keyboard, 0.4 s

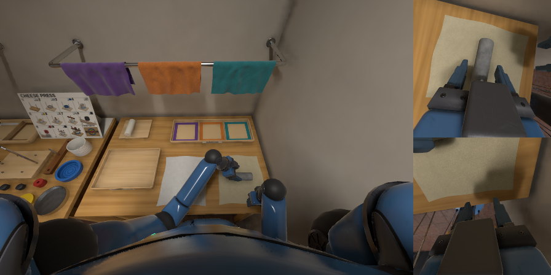R 229 715 139, 0 100 0, 100 0 3, 50. L 166 711 289, 61 79 2, 3 0 -100, 64. Base. Camera 778, 0 80 59, 100 0 0

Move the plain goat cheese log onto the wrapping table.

L> a72 r25 w24 q9
